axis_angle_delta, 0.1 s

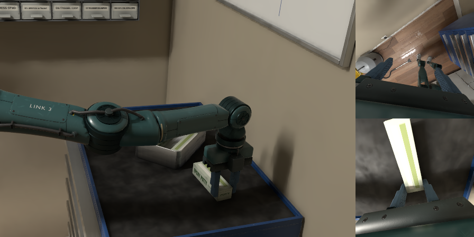R 445 -676 986, 0 0 -100, 79 -61 0, 41. L 399 319 1194, 0 0 -100, 0 -100 0, 110. Camera -445 -947 1608, 82 38 -43, 45 -89 7

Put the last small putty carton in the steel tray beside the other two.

right position: 0.0 0.0 0.0; rotation: 0.33 -0.72 -0.61 0.1; gripper: 3.1
